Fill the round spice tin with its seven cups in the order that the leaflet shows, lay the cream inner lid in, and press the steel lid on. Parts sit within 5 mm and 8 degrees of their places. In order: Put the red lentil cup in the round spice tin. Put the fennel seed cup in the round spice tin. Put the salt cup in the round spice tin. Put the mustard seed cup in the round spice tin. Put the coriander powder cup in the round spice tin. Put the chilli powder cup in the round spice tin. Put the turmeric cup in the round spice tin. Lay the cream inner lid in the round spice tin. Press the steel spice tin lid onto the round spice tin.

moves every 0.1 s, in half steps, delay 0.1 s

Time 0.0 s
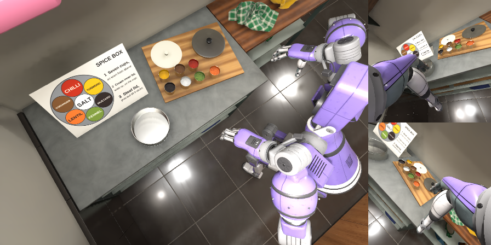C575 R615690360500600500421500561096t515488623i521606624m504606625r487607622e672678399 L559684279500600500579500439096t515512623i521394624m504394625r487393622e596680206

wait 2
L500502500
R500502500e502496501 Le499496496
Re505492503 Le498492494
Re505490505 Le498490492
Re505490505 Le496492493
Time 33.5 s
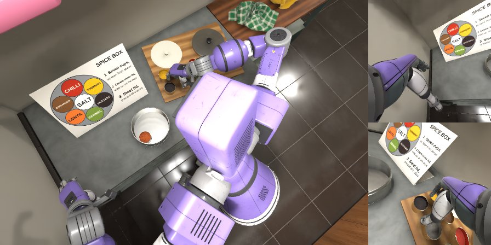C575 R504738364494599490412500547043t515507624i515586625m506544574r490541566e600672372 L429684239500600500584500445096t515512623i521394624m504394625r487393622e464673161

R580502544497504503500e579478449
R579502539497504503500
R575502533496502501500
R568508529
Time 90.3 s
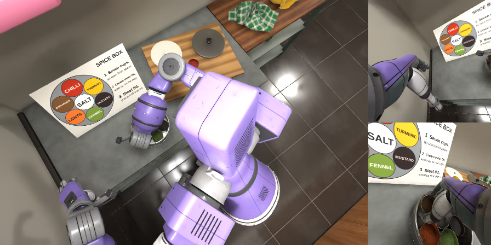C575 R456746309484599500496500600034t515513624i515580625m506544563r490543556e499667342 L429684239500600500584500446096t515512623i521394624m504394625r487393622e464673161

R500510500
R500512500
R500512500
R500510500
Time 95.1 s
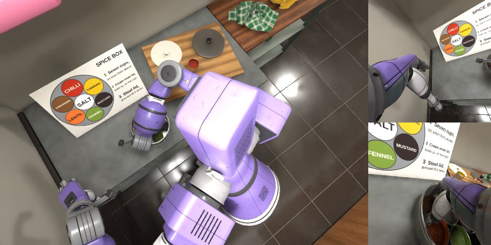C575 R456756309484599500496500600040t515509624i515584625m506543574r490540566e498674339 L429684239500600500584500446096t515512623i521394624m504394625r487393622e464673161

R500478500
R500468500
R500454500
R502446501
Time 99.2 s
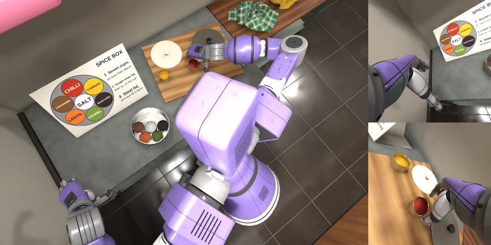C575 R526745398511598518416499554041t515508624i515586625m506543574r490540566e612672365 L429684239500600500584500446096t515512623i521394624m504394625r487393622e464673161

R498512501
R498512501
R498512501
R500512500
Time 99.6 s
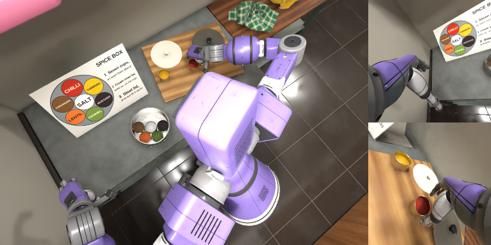C575 R526747398511598518416500554046t515505624i515589625m506543574r490540566e611672366 L429684239500600500584500446096t515512623i521394624m504394625r487393622e464673161

R500512500
R500512500499500498500
R500512500
R500512500
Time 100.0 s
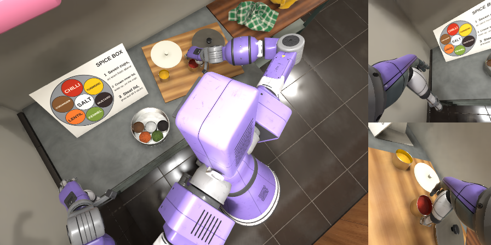C575 R526750398511598517416500554046t515505624i515589625m506543574r490540566e610672367 L429684239500600500584500446096t515512623i521394624m504394625r487393622e464673161

R500512500
R500512500
R500510500
R498508501
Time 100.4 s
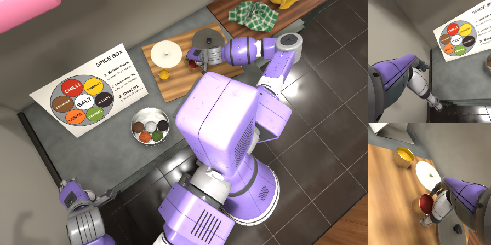C575 R526752398512598517416500554046t515505624i515589625m506543574r490540566e608672368 L429684239500600500584500446096t515512623i521394624m504394625r487393622e464673161

hold
hold
Rt500501500i500499500
Rt500505500i500494500
hold
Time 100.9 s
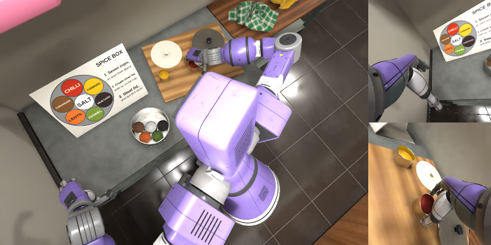C575 R526753398512598517416500554046t515505624i515589625m506543574r490540566e608672368 L429684239500600500584500446096t515512623i521394624m504394625r487393622e464673161

Rt500505500i500494500
Rt500504500i500495500
Rt500504500i500495500
Rt500504500i500495500
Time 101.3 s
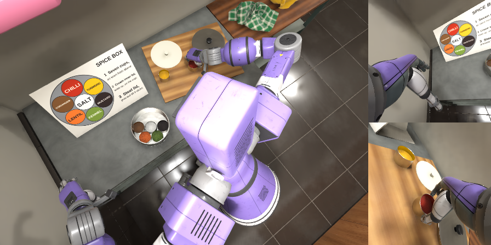C575 R526753398512598517416500554036t515511624i515581625m506543574r490540566e608672368 L429684239500600500584500446096t515512623i521394624m504394625r487393622e464673161

Rt500499500i500499500
Rt500503500i500496500
Rt501508499i501491499m500500497r500500497
Rt501510499i501490499
Rt501511499i501489499m500500497r500500497
Rt500511499m500500497r500500497
Rm500500497
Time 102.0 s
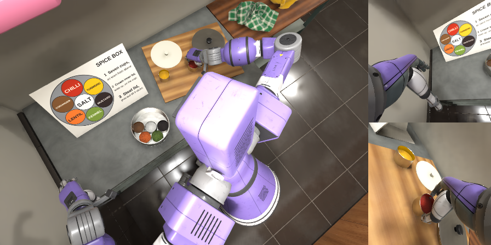C575 R526753398512598517416500554033t515513624i515578625m506543571r490540563e608672368 L429684239500600500584500446096t515512623i521394624m504394625r487393622e464673161

Rm500500497r500500497
Rm500500497r500501497
R500498500
R500494500t501511499m500500497r500501497
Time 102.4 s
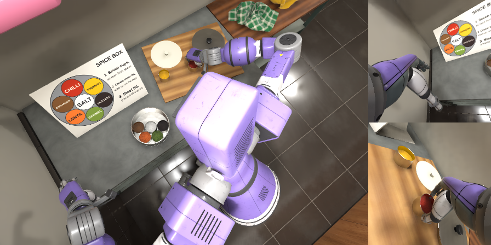C575 R526753398512598517416500554033t515513624i515578625m506543567r490541559e608672368 L429684239500600500584500446096t515512623i521394624m504394625r487393622e464673161

R500486500
R500478500
R500470500m500501498r500501499
R501464498
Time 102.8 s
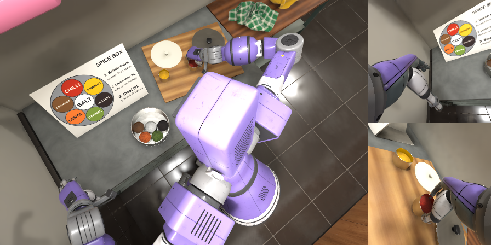C575 R526750398512598517416500554033t515513624i515578625m506544564r490542556e609672367 L429684239500600500584500446096t515512623i521394624m504394625r487393622e464673161

R500456500
R500450500
R494442493
R488440485
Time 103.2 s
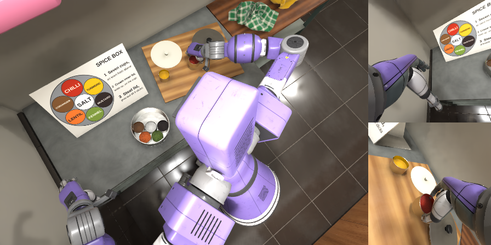C575 R526740398511598517416500554033t515513624i515578625m506544563r490543556e612672365 L429684239500600500584500446096t515512623i521394624m504394625r487393622e464673161

R476452471500492500500
R463474456500482500500
R454488446500476500500
R453496442500472500500
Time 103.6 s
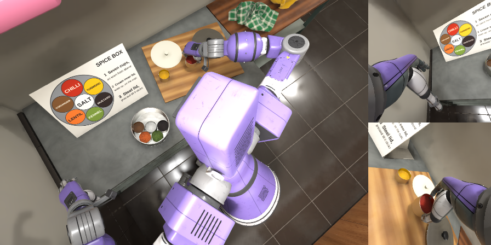C575 R520732391510598518412500547033t515513624i515578625m506544563r490543556e611671366 L429684239500600500584500446096t515512623i521394624m504394625r487393622e464673161

R454498444500472500500
R454500444500472500500
R454500444500472500500
R456498444498472501500
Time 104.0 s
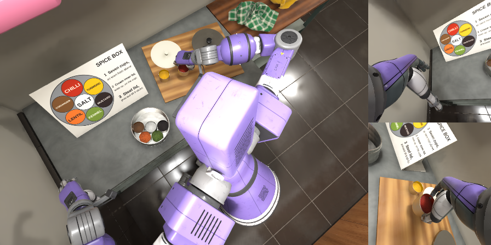C575 R510732379506598521404500528033t515513624i515578625m506544563r490543556e605670370 L429684239500600500584500446096t515512623i521394624m504394625r487393622e464673161

R455498442498472501500
R456500444500474500500e456492522
R456500444500474500500e450488522
R454498444500472500500e448486520
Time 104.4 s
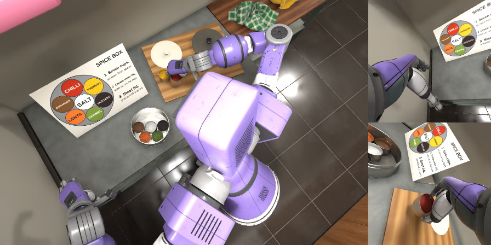C575 R501731367502598521400500509033t515513624i515578625m506544563r490543556e596669374 L429684239500600500584500446096t515512623i521394624m504394625r487393622e464673161

R454498444498472501500
R454498444498472501500
R454498446500474500500
R454498446500472500500
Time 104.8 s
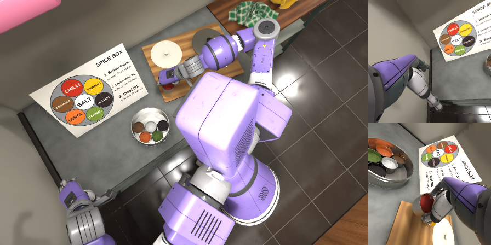C575 R491731355498598521401500489033t515513624i515578625m506544563r490543556e584667378 L429684239500600500584500446096t515512623i521394624m504394625r487393622e464673161

R454498446498472501500
R452496447499472502500e435486505
R452496447501472502500
R454498446500472500500
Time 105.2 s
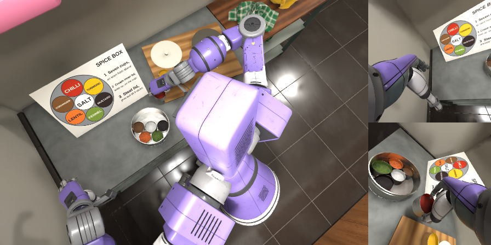C575 R480731343493598520406500466033t515513624i515578625m506544563r490543556e567664380 L429684239500600500584500446096t515512623i521394624m504394625r487393622e464673161

R455500442498472501500
R456498444500474500500
R454498444500478500500
R454500446500484500500e433492489
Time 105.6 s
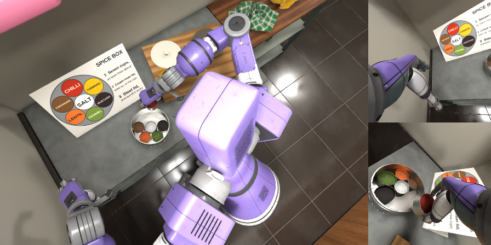C575 R471730332490598518413501451033t515513624i515578625m506544563r490543556e556663379 L429684239500600500584500446096t515512623i521394624m504394625r487393622e464673161

R460510451e436500486
R472524464e454514490
R481534476e466524491
R493542489e482528495
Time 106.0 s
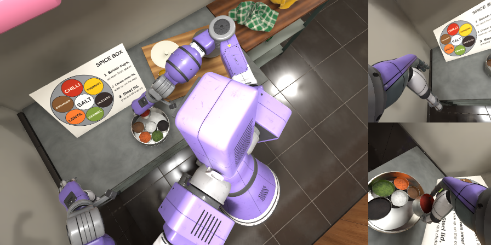C575 R464734323489598518416501446033t515513624i515578625m506544563r490543556e543664376 L429684239500600500584500446096t515512623i521394624m504394625r487393622e464673161

R499536498
R502532499
R500520500
R500514500
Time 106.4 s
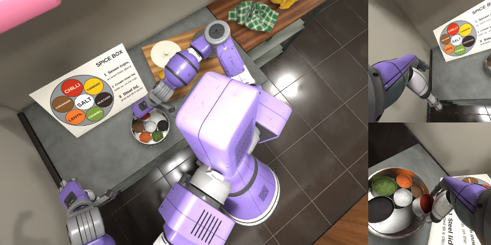C575 R463741322489598518415500447033t515513624i515578625m506544563r490543556e540669376 L429684239500600500584500446096t515512623i521394624m504394625r487393622e464673161

hold
hold
R500500500
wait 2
R501500502500498500500
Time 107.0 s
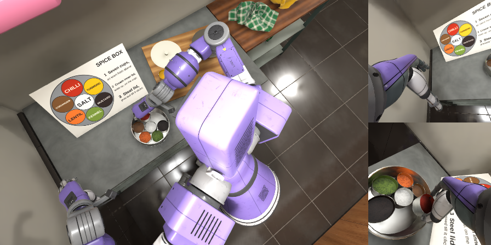C575 R463742322489598518415500447033t515513624i515578625m506544563r490543556e540670376 L429684239500600500584500446096t515512623i521394624m504394625r487393622e464673161

R499502502
R497504505
R497506505498498501500
R497506503
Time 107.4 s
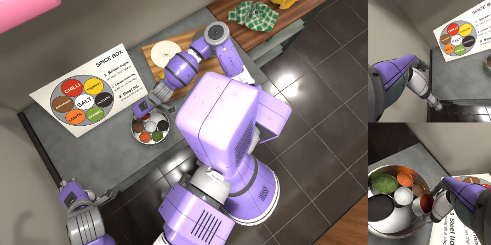C575 R463743323489598518416500446033t515513624i515578625m506544563r490543556e540670376 L429684239500600500584500446096t515512623i521394624m504394625r487393622e464673161

R499506502
R500506500
R500508500
R500510500
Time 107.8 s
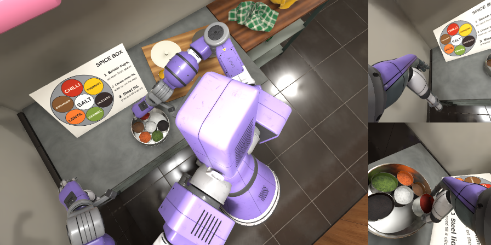C575 R463744323489598517416500445033t515513624i515578625m506544563r490543556e540671376 L429684239500600500584500446096t515512623i521394624m504394625r487393622e464673161

R500512500
R500512500
R499510498
R499510498
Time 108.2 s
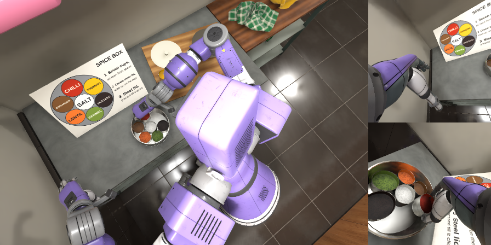C575 R462747323489598517416500445033t515513624i515578625m506544563r490543556e540673375 L429684239500600500584500446096t515512623i521394624m504394625r487393622e464673161

R500512500
R500512500
R500512500
R500512500
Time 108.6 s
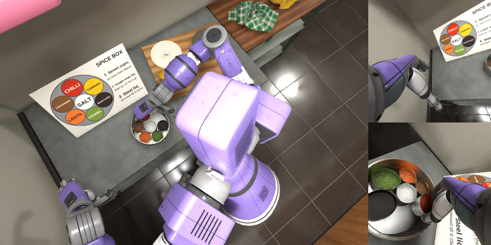C575 R462749323489598517416500445033t515513624i515578625m506544563r490543556e540674375 L429684239500600500584500446096t515512623i521394624m504394625r487393622e464673161

R500512500
R499512498
R498510499
R498510501
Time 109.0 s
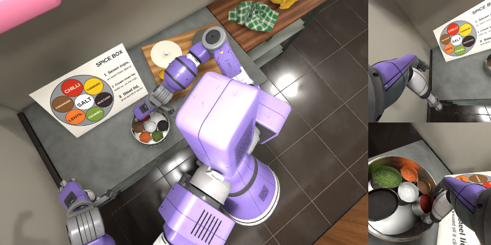C575 R462752323489598517416500445033t515513624i515578625m506544563r490543556e539676375 L429684239500600500584500446096t515512623i521394624m504394625r487393622e464673161

R498508501
R500506500
R500504500
hold
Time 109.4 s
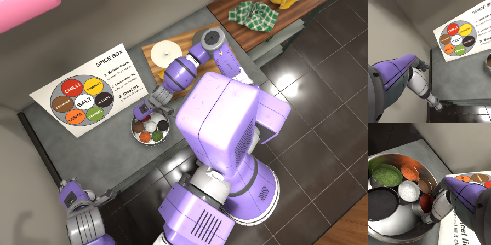C575 R462753323489598517416500445033t515513624i515578625m506544563r490543556e539677375 L429684239500600500584500446096t515512623i521394624m504394625r487393622e464673161

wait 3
R499502498
hold
R499504498
R498504501
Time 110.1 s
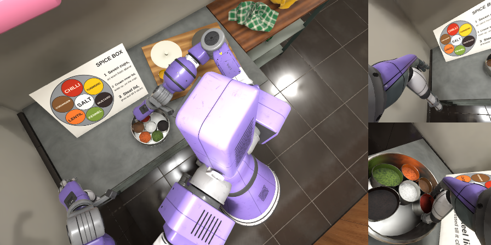C575 R462754323489598517416500445033t515513624i515578625m506544563r490543556e539678374 L429684239500600500584500446096t515512623i521394624m504394625r487393622e464673161

R500504500
R500504500
hold
R500502500
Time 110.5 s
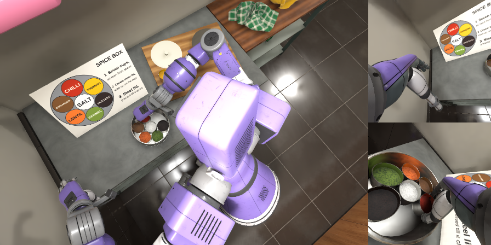C575 R462755323489598517416500445033t515513624i515578625m506544563r490543556e539678374 L429684239500600500584500446096t515512623i521394624m504394625r487393622e464673161

R500502500
hold
hold
R500500500
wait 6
Rt501505500i500495500
Rt500499500i500501500
hold
Rt500498500i500502500
Rt500498500i500502500
Rt500497500i500503500
Ri500504500
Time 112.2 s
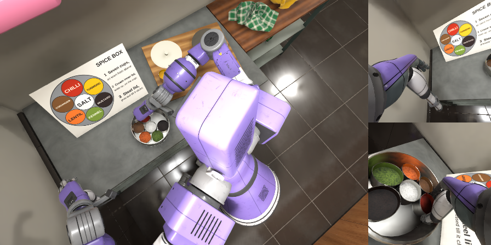C575 R462755323489598517416500445037t515511624i515580626m506544563r490543556e539678374 L429684239500600500584500446096t515512623i521394624m504394625r487393622e464673161

hold
Ri500501500
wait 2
R500496500
R500490500
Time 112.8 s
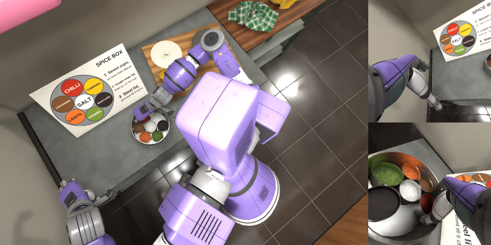C575 R462755323489598517416500445041t515508624i515583626m506544563r490543556e539678374 L429684239500600500584500446096t515512623i521394624m504394625r487393622e464673161

R500484500i500501500m500500501r500500501
R500478500t500501500m500499505r500499505
R500468500m500500506
R500460500m500500506r500499505
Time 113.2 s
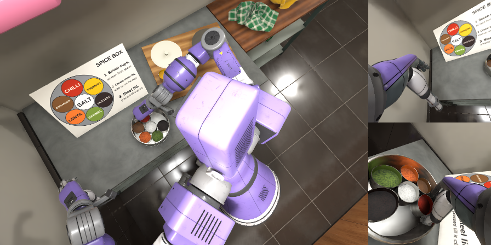C575 R462751323488598517416500445041t515508624i515584626m506544566r490542559e539675375 L429684239500600500584500446096t515512623i521394624m504394625r487393622e464673161

R501452502500506500500m500500506r500499505
R502448508500512500500m500499505r500499505
R511456524500520500500
R517468541500526500500m500500502
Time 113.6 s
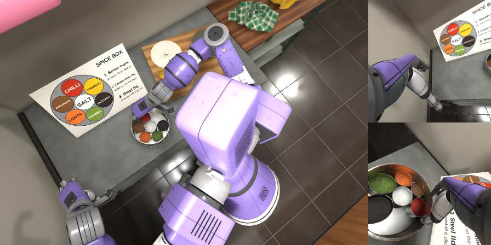C575 R462743324489598517414499449040t515509624i515584626m506544572r490541564e541671376 L429684239500600500584500446096t515512623i521394624m504394625r487393622e464673161

R522484552500530500500
R525494560499530498500
R525500560499530498500
R525500560500530500500
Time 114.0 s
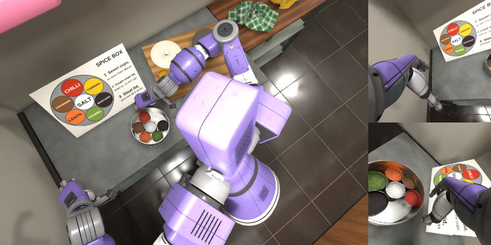C575 R467738334493598519406500467040t515509624i515584626m506543574r490541566e549670378 L429684239500600500584500446096t515512623i521394624m504394625r487393622e464673161

R525500560500530500500e543500507
R525502562500528500500e541496505
R523502560500528500500e538498504
R524502558500528500500e536500503
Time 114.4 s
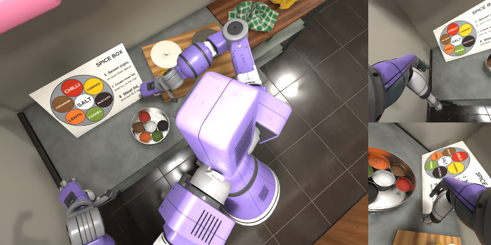C575 R472738347497598519401499488040t515509624i515584626m506544574r490541566e558670380 L429684239500600500584500446096t515512623i521394624m504394625r487393622e464673161

R524500558500530500500
R525500560500530500500
R525500560500530500500
R527502561500530500500
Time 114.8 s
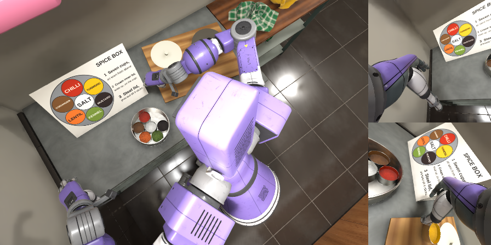C575 R477738359501598519400499509040t515509624i515584626m506544574r490541566e566671380 L429684239500600500584500445096t515512623i521394624m504394625r487393622e464673161

R525502560499528498500
R525502560499528498500
R523500554500528500500
R523504554500526500500
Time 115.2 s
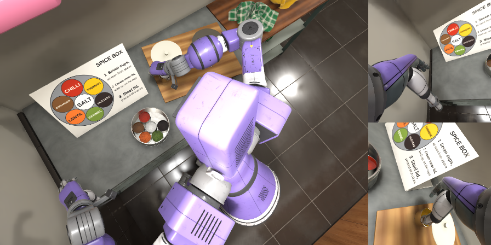C575 R482739371505598518405500530040t515509624i515584626m506544574r490541566e572671380 L429684239500600500584500446096t515512623i521394624m504394625r487393622e464673161

R518510545500518500500
R513520534500510500500
R507524517502504499500
R502526508
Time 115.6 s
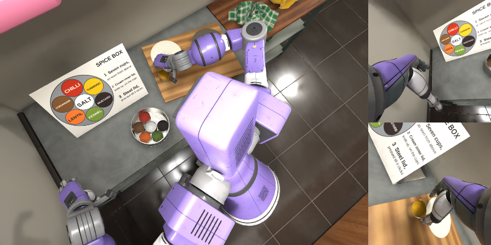C575 R486741381508598516410500543040t515509624i515584626m506544574r490541566e575672379 L429684239500600500584500446096t515512623i521394624m504394625r487393622e464673161

R501520502
R500514500e496498501
hold
R500502500
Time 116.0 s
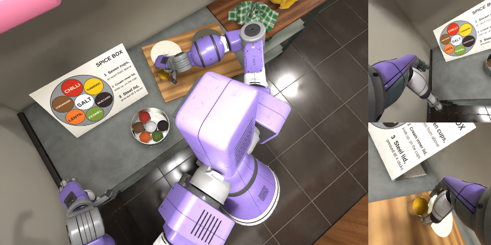C575 R487745382508598517410500543040t515509624i515584626m506544574r490541566e575673380 L429684239500600500584500446096t515512623i521394624m504394625r487393622e464673161

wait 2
Rt500497500i500503500
R500504500t500496500i500505500
R502508499498500501500
R502510499
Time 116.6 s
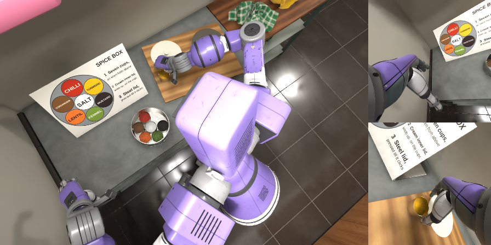C575 R487746382508598517410500543043t515507624i515587626m506544574r490541566e574673380 L429684239500600500584500446096t515512623i521394624m504394625r487393622e464673161

R502510499
R502512499498500501500
R502512499
R500512500
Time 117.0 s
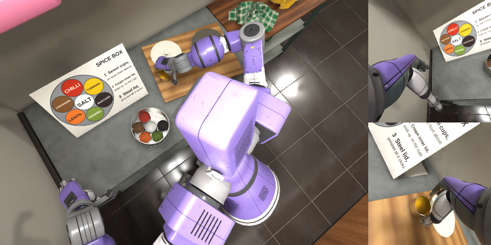C575 R487748381508598516410500543046t515505624i515589626m506544574r490541566e575673379 L429684239500600500584500446096t515512623i521394624m504394625r487393622e464673161

R500512500499502502500
R500512500
R501512502498500501500
R500512500
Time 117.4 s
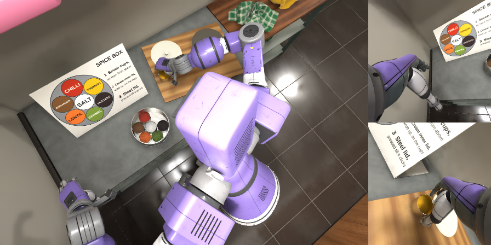C575 R487750382507599515410500544046t515505624i515589626m506544574r490541566e575675379 L429684239500600500584500446096t515512623i521394624m504394625r487393622e464673161

R500510500
R500508500
hold
hold
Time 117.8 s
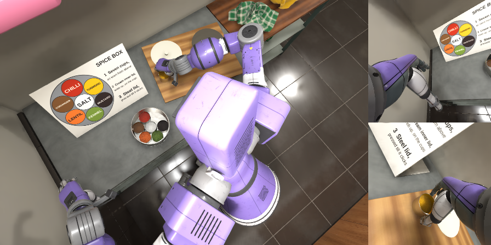C575 R487753382507599514410500544046t515505624i515589626m506544574r490541566e574675379 L429684239500600500584500446096t515512623i521394624m504394625r487393622e464673161

hold
Rt500506500i500496500
hold
Ri500496500
Rt500505500i500496500
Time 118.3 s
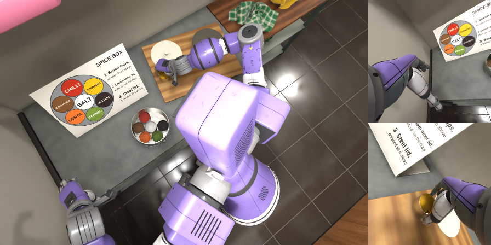C575 R487753382507599514410500544040t515510624i515586626m506544574r490541566e574675379 L429684239500600500584500446096t515512623i521394624m504394625r487393622e464673161

Ri500496500
Rt500503500i500496500
Rt500503500i500495500
Rt500499500i500501500
Rt501503500i501497500
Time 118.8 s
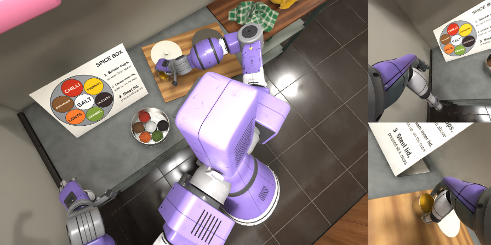C575 R487753382507599514410500544034t515513624i515581626m506544574r490541566e574675379 L429684239500600500584500446096t515512623i521394624m504394625r487393622e464673161

Rt501508499i501493499m500500497r500500497
Rt501510499i501490499
Rt501510499i501489499m500500497r500500497
Rt500510499i500489499m500500497r500500497
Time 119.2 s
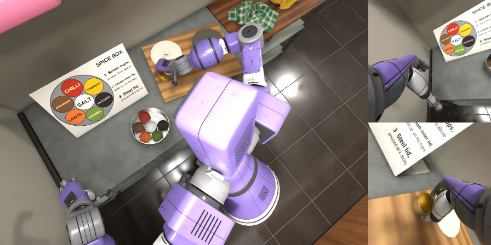C575 R487753382507599514410500544031t515515624i515579625m506544571r490541563e574675379 L429684239500600500584500446096t515512623i521394624m504394625r487393622e464673161

Rm500500497
Rt500511499m500500497r500500497
R500498500m500500497r500501497
R500494500
R500488500m500500497r500501497
